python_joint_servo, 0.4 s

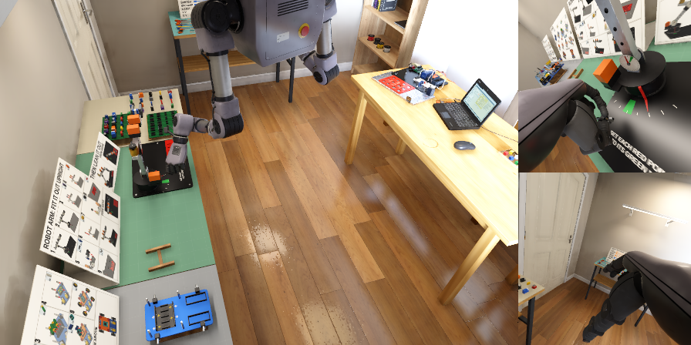R joints -8 14 136 10 -64 29, 474 -277 1247, 43 27 -86, 90 -22 38, 96, tips 15 -12 123, 26 105 124, 5 106 125, -16 106 122, -40 102 103. L joints -21 3 85 -25 -89 135, 173 393 876, 0 1 -100, 61 -79 0, 0, tips 15 -35 108, 22 -56 110, 5 -45 64, -12 -42 57, -28 -40 52. Torso joints 795. Base. Camera -959 763 1947, 59 -43 -69, -59 -81 0
right.servo_j([-0.139, 0.247, 2.373, 0.175, -1.119, 0.506])
right.gripper.move(0.096)
right.move_thumb(0.015, -0.012, 0.123)
right.move_index(0.026, 0.105, 0.124)
right.move_middle(0.005, 0.106, 0.125)
right.move_ring(-0.016, 0.106, 0.122)
right.move_little(-0.040, 0.102, 0.103)
left.servo_j([-0.359, 0.056, 1.477, -0.444, -1.554, 2.350])
left.gripper.move(0.000)
left.move_thumb(0.015, -0.035, 0.108)
left.move_index(0.022, -0.056, 0.110)
left.move_middle(0.005, -0.045, 0.064)
left.move_ring(-0.012, -0.042, 0.057)
left.move_little(-0.028, -0.040, 0.052)
torso.move(0.795)
base.move(0.000, 0.000, 0.000)

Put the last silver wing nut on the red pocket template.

right.servo_j([-0.140, 0.250, 2.374, 0.178, -1.119, 0.507])
left.servo_j([-0.277, 0.041, 1.427, -0.456, -1.585, 2.341])
left.move_thumb(0.016, -0.042, 0.105)
left.move_index(0.021, -0.049, 0.106)
left.move_ring(-0.011, -0.041, 0.057)
left.move_little(-0.027, -0.040, 0.052)
